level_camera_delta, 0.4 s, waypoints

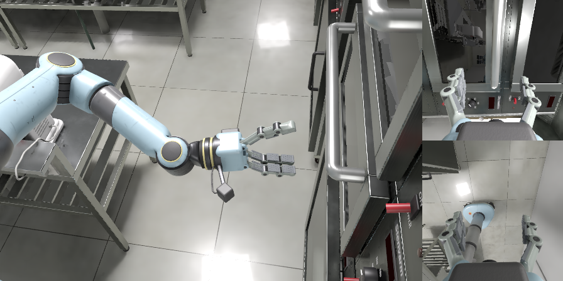R -39 825 -287, 0 100 0, -19 0 -98, 104. L 98 582 418, 100 -6 -2, -6 -100 1, 100. Camera 1125, -8 79 61, 99 10 0

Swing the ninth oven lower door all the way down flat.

R500500500 L545494497496500484443
